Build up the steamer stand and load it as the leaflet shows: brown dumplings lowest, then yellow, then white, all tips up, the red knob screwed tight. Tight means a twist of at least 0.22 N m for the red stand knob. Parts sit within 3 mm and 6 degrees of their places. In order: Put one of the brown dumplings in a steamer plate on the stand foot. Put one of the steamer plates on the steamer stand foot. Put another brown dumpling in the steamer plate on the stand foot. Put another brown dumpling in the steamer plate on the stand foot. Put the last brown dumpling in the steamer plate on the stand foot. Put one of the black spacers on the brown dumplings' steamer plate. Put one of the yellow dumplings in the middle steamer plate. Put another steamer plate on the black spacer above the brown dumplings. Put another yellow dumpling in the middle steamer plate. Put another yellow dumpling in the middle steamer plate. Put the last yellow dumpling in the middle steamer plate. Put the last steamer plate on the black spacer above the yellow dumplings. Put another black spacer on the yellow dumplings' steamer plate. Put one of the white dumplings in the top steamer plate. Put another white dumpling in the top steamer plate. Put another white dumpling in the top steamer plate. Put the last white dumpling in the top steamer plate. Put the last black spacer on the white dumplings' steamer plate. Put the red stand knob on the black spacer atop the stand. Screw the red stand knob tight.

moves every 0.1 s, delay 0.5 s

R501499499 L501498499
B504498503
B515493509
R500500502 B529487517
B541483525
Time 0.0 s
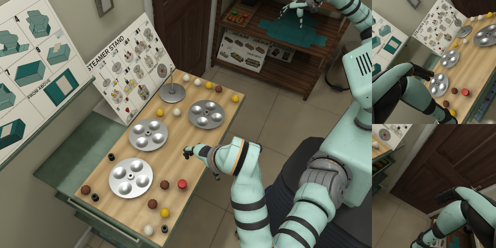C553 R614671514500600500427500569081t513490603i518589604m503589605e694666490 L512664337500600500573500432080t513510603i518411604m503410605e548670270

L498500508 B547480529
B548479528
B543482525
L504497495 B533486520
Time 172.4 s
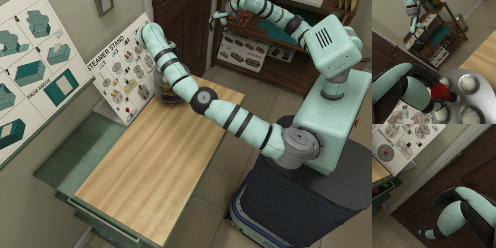C553 R538692530500600500412500547043t513512604i520567605m505568606e625681524 L485684466500600500450500413027t513479604i520439605m505440605e516662394

L502498498501455500500t500503500i500499500e489497464
L502498498501452500500t500503500
L502498499501451499500t500503500
L502499500501451499500
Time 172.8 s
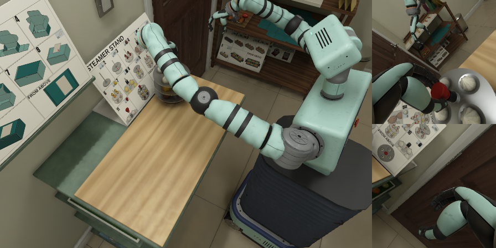C553 R538692530500600500412500547043t513512604i520567605m505568606e625681524 L485685466499600499456499410031t513481604i520437605m505437605e514664391

L501498500501452500500
L501498499501452501500m500499500
L502498499500451500500
L502498499500451500500
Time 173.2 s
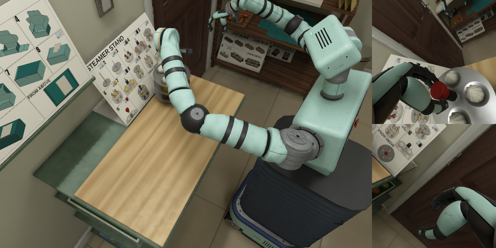C553 R538692530500600500412500547043t513512604i520567605m505568606e625681524 L485685465500600499528499404037t513484604i520435605m505435605e509660374

L501498500500451500500
L501498500499451500500
L502498499499452501500t500497500i500503500m500503500
L502498499499459501500t500492500i500509500m500508500
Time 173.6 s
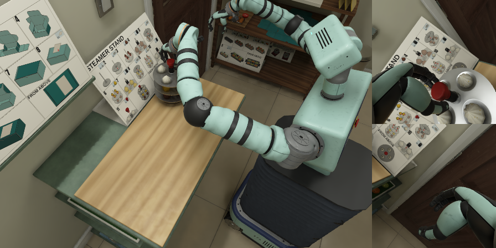C553 R538692530500600500412500547043t513512604i520567605m505568606e625681524 L485685465500600500580500440038t513486604i520435605m505435605e512653377

L502498499499467500500t500494500i500507500m500507500
L502498498500481500500t501496500i499500500m500499500
Lt502492498i499499499m500499499
Lt502489498i499502499m500501499
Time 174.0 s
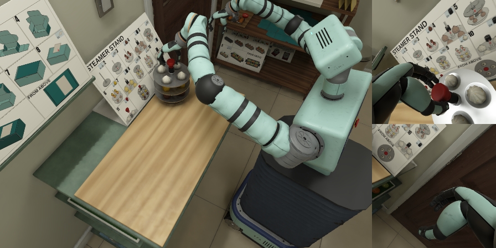C553 R538692530500600500412500547043t513512604i520567605m505568606e625681524 L485685465501600500599499511038t513486604i520435605m505435605e521646393

Lm500503499
L500499497500502500500t502486497i500505499m500505499
L500499497500513500500i500506499m500505499
L500499497500527500500t502486497
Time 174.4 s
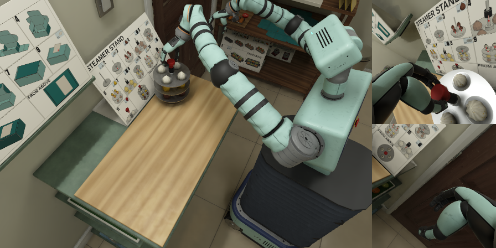C553 R538692531500600500412500547043t513512604i520567605m505568606e625681524 L485685466500600500583500556029t511483605i520441606m505441605e532648408

L500499496500538500500
L500499497501545499500
L500499498501549499500t500486497m500503499
L500499498500550500500t499487497e476515462
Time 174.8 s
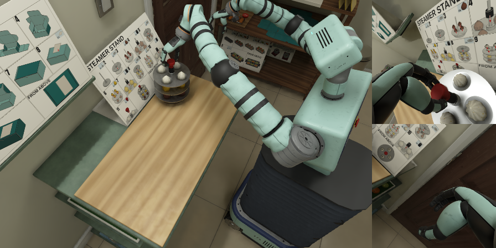C553 R538692530500600500412500547043t513512604i520567605m505568606e625681524 L486685466500600500583500555027t512481604i520441605m505441604e532648408

L500499498500550500500
L500499498501550499500
L500499498501550499500
L501499498501549500500
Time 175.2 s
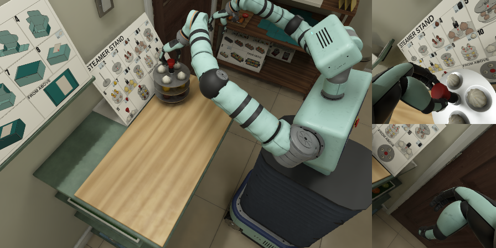C553 R538692530500600500412500547043t513512604i520567605m505568606e625681524 L486685465500600500600500507026t514481604i520441605m505442604e521646392

L501499498501549500500
L500499498500549500500
L501499498500549500500t500490498i499509499m500505499
L501499498501548500500
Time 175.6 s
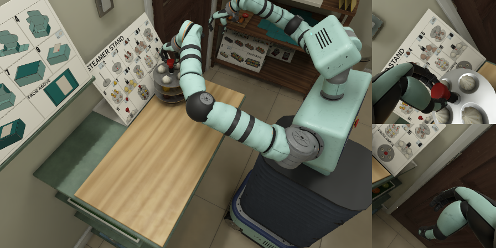C553 R538692530500600500412500547043t513512604i520567605m505568606e625681524 L486685465500600499578500437026t513480604i520440605m505441604e511653377

L501499498501542500500
L501499498500533500500t500493498i499507498m500505498
L502499498500519500500t500497499i499502499m500502499
L503499497500507500500t500501500i500499500m500499500
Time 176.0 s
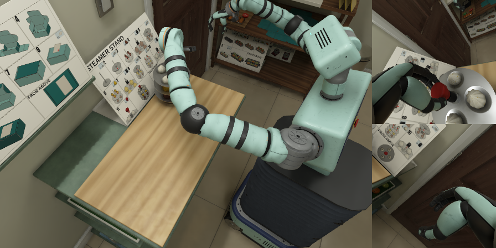C553 R538692530500600500412500547043t513512604i520567605m505568606e625681524 L485685465500600499515499401026t513479604i520439605m505440604e509663376

L502500497i500498500m500498500
L502500497500498501500t500501500i500497500m500497500
L502499497499486501500t500502500i500497500m500497500
L501499498500473500500t500504500i500496500m500496500
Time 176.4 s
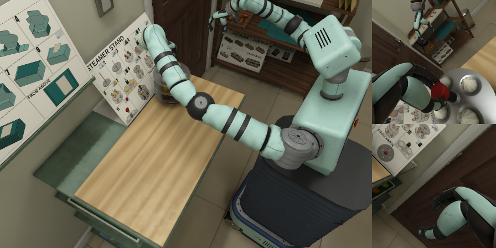C553 R538692530500600500412500547043t513512604i520567605m505568606e625681524 L485685466500600500454501411026t513479604i521439606m505440605e515663391

L501498498501462500500t500504500i500498500
L502498498501455500500t500504500m500499500e489495465
L502499498501452500500
L502498499501451500500t501502500m501500501
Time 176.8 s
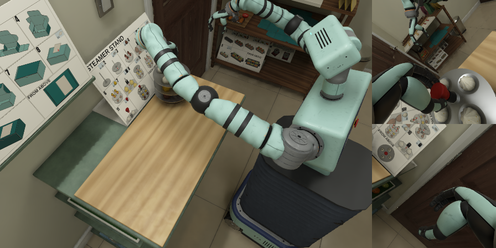C553 R538692530500600500412500547043t513512604i520567605m505568606e625681524 L485685466500600501449501414030t512480604i520437605m505438605e516663394

L502499500501451500500
L501498500501452500500i500501500
L501498499501451500500
L501498499500451500500
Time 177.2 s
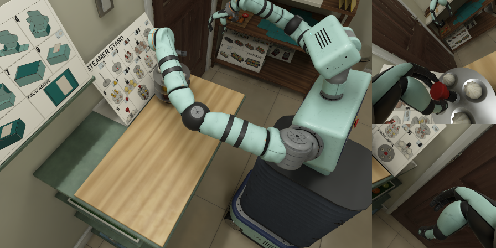C553 R538692530500600500412500547043t513512604i520567605m505568606e625681524 L485685465500600499500499400037t512484604i520434605m505435605e509664378

L501497499500451500500
L502497499500451500500
L502498499499451500500
L501498499499453500500t500498500i500503500m500503500
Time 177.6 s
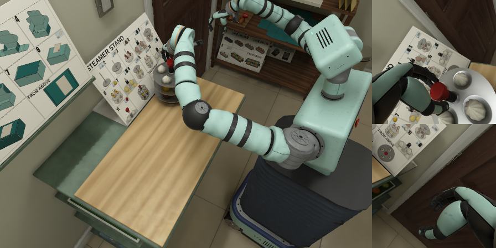C553 R538692530500600500412500547043t513512604i520567605m505568606e625681524 L485685465500600500568500427039t513486604i520434605m505435606e510655375

L502498499499459501500t500492500i500509500m500509500
L502498499499467501500t500498500i500502500m500502500
L502498499500481500500t500495499i499501499m500501499
L502499498500494500500t502491498i499501499m500501498
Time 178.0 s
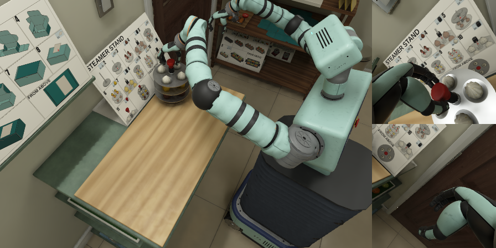C553 R538692530500600500412500547043t513512604i520567605m505568606e625681524 L485685465501600501600499492038t513486604i520435605m506435606e518646388

Lt502485497i499506499m500506498
hold
L500499497500502500500
L500499497500513500500
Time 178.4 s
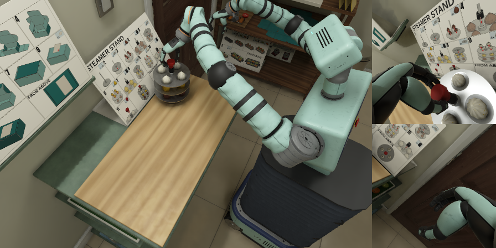C553 R538692530500600500412500547043t513512604i520567605m505568606e625681524 L485685465500600500585500552031t512484604i520441606m506440606e531647406

L500499497500527500500
L500499497501538499500t500487497
L500499497501545499500i500505499
L500499497500549499500e472509457
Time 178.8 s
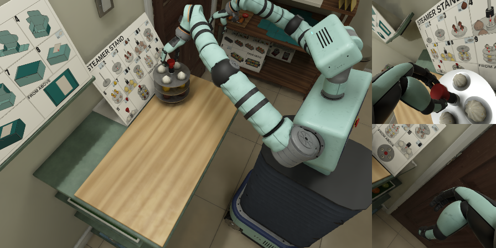C553 R538692530500600500412500547043t513512604i520567605m505568606e625681524 L486685466500600500582500557027t513481604i520441605m506441604e533648409

L500499498500550500500
L500499498501550500500
L500499497501549499500
L500499498500549499500
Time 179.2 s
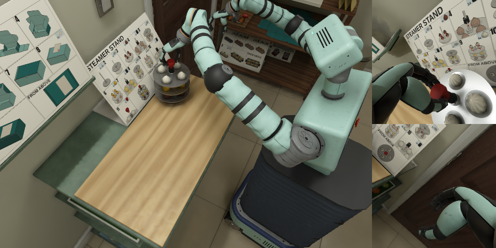C553 R538692530500600500412500547043t513512604i520567605m505568606e625681524 L486685466500600500597500524027t514481604i520441605m506441604e524645397

L500499498500550500500
L501499498501550500500t499489498i499507499m499505499
L500499498501549500500
L500499498501549499500
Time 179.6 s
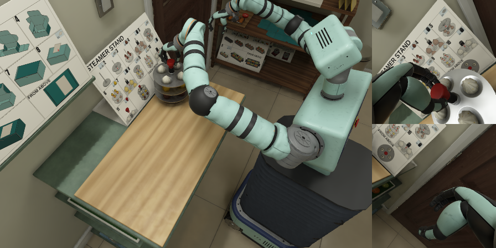C553 R538692530500600500412500547043t513512604i520567605m505568606e625681524 L486685466500600500588500453027t513480604i520441605m506441605e513650380

L501499498500548499500
L501499499500542500500
L501499499501533500500t499493498i499506498m500505498
L502499498501520500500t500497500i500502500m500501500
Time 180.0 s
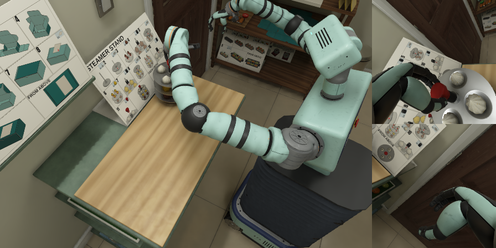C553 R538692530500600500412500547043t513512604i520567605m505568606e625681524 L486685465500600499533499406026t513479604i521440605m506440605e509660374

L502499497500508501500t500500499i500499500m500499500
Lt500501500i500498500m500498500
L501499497500497500500t500501500i500498500m500498500
L501498498500486500500t500502500i500497500m500497500
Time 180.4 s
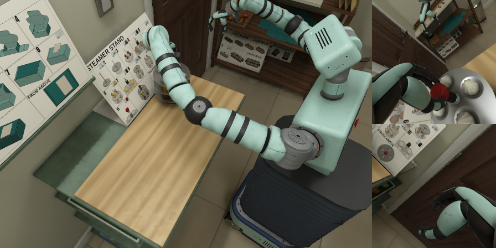C553 R538692530500600500412500547043t513512604i520567605m505568606e625681524 L485685466500600499465500406026t513479604i521439606m505440605e513664387

L502499497500473500500t500504500i500496500m500496500
L502499497500462500500t500504500m500497500e483503460
L502498497500454500500t500504500i500499500
L502498498501451500500
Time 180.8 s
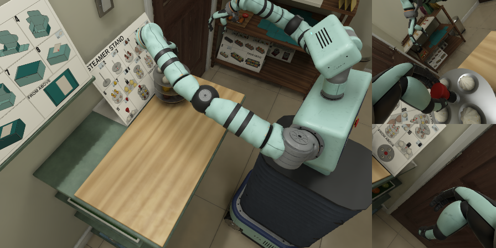C553 R538692530500600500412500547043t513512604i520567605m505568606e625681524 L485685466500600500448500415029t513480604i521438606m505439605e517662395

L502498500501451500500m501500500
L502499500501451500500
L502498500501451500500i499501500
L501498499501451500500
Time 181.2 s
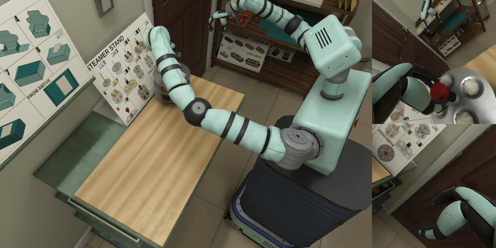C553 R538692530500600500412500547043t513512604i520567605m505568606e625681524 L485685465500600499483499402036t513484604i521434606m505435605e510664381

L501498499500450500500
L501498499500450500500
L501498499500452501500t499498500i500503500m500503500
L502498499499458501500t499492500i500509500m500508500
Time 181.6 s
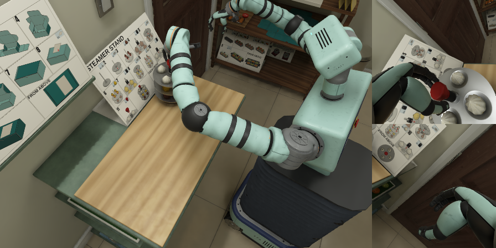C553 R538692530500600500412500547043t513512604i520567605m505568606e625681524 L486685465500600499554499416038t513486604i521434606m505435605e510656374

L502497499499466500500t500497500i500504500m500504500
L502497499500481500500t500495499i500502499
Lt502491498i500502499m499501499
hold
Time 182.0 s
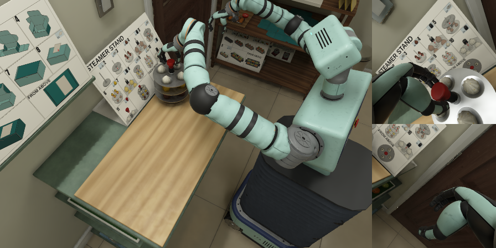C553 R538692530500600500412500547043t513512604i520567605m505568606e625681524 L485685465501600501597499476038t513486604i520435606m506435605e516647384

Lt501495500
L500499498500502500500t501494499i499504499m500502499
L500499498499514500500t501492499i499505499
L500499498499528500500t500495499i500503499m500501500
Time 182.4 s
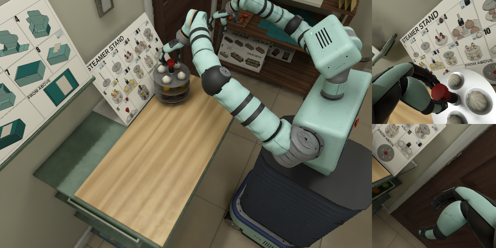C553 R538692531500600500412500547043t513512604i520567605m505568606e625681524 L486685465500600501597500525030t512483604i520440606m506440605e524644396

L500499498500540500500t500494499e478509468
L500499498500549499500t500493499i500504499m500501500
L500499498500553499500t500491499i499505500m500502500
L500499498501553500500t500491498i499506499m500503499
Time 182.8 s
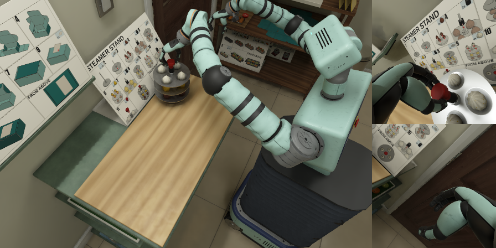C553 R538692530500600500412500547043t513512604i520567605m505568606e625681524 L486685465500600500597500524028t512481604i520440605m505441604e524644396

L501499498501553500500t499490498i499507499m500504499
L501499498501551499500t499490497i499508498
L501499499501545499500m501505499
L501499498501536500500t500493498i499506499m500504499
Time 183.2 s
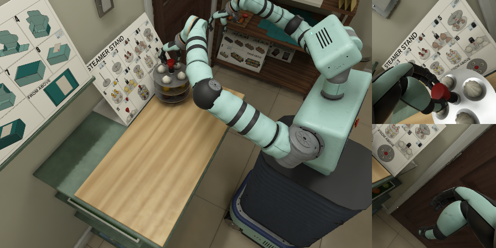C553 R538692530500600500412500547043t513512604i520567605m505568606e625681524 L486685465500600499595500468027t513480604i520440605m505441604e516647383

L501499498501522500500t500497500i500502500m500501500
Lt500501500i500499500m500499500
L502499499500502500500t500501500i500499500m500498500
L501500500499499500500t500502500i500498500m500498500
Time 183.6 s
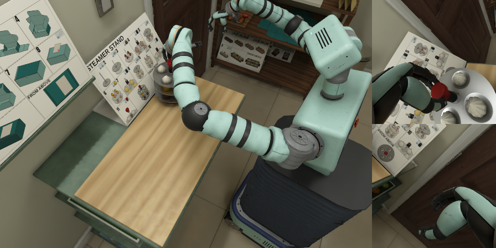C553 R538692530500600500412500547043t513512604i520567605m505568606e625681524 L485685465499600499544500410026t513479604i520439605m505441604e509658374

L501500500500488500500t500503500i500498500m500498500
L501499499500474500500t500504500i500497500m500497500
L501498499500464500500i500498500m500498500e503482498
L502498499500457500500t500503500
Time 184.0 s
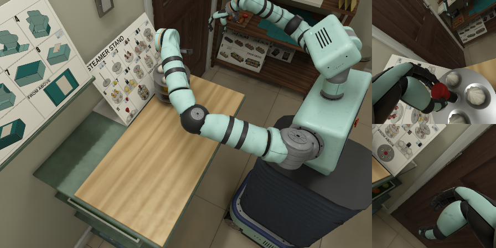C553 R538692530500600500412500547043t513512604i520567605m505568606e625681524 L485685465499600501510501401028t513480604i520438605m505440605e509663375

L502498499500454500500m500499500
L501497499501454500500
L501498500500454500500t500501500
L501498499500455500500m501499500
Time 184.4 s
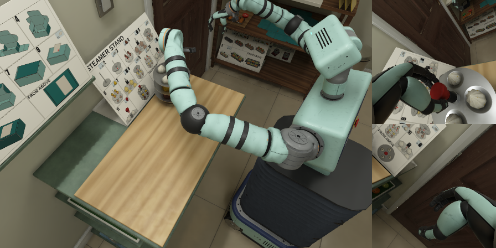C553 R538692530500600500412500547043t513512604i520567605m505568606e625681524 L485685466499600500529500404033t513483604i520436605m505437605e509661374

L501498499500460501500
L501498499499468501500
L502498499499482500500
L502498499500494500500
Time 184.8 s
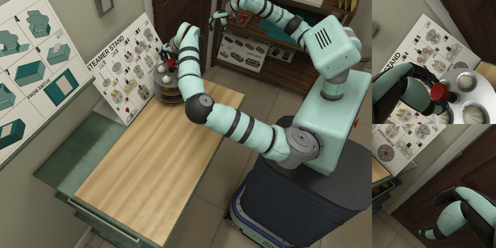C553 R538692530500600500412500547043t513512604i520567605m505568606e625681524 L485685465500600500583500444037t513485604i520435605m505436605e513651378

hold
hold
Lt500498500i500503500m500502500
L502499499t500492500i500509500m500508500
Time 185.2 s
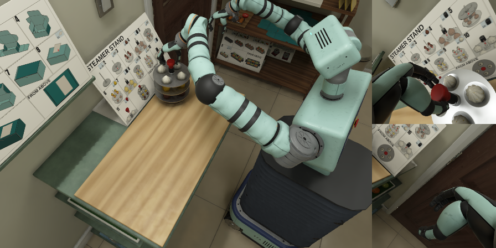C553 R538692530500600500412500547043t513512604i520567605m505568606e625681524 L485685466500600500600500500038t513486604i520435605m506435605e520645390

Lt500494500i500506500m500507500
Lt500492499i500503499m500503499
Lt501483496i499507498m499505498
L501499498500502500500t502473491i499512496m499510496
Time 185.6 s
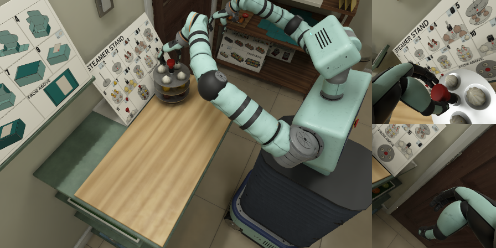C553 R538692530500600500412500547043t513512604i520567605m505568606e625681524 L485685466500600500600500505038t513486604i520435605m506435605e521644392

L500499498500512500500t503473490i498513496m499511496
L500499498500522500500t502473490i498515496m500513496
L500500497501522500500i498515496
L499502498501517500500
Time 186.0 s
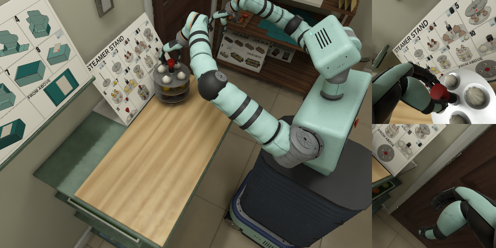C553 R538692530500600500412500547043t513512604i520567605m505568606e625681524 L486685466500600500600500505029t513482604i520440606m506440605e521644392

L500503498500514500500
L500502498500514500500e494506492
L500502499500516499500
L500502499500518499500
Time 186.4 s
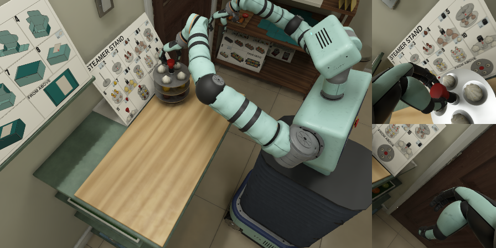C553 R538692530500600500412500547043t513512604i520567605m505568606e625681524 L486685466500600499599500488025t514479604i520440605m505441604e518646388

L500502499500520500500
L500502499500520500500
L500502499500520500500
L500502499500520500500t499473490
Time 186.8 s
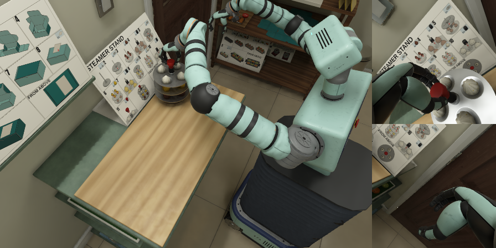C553 R538692530500600500412500547043t513512604i520567605m505568606e625681524 L486685466499600500594501465025t515479604i520440605m505441604e515648382

L501502499500520499500
L501502499500520499500
L501502499500520500500
L501502499500520500500t497473490
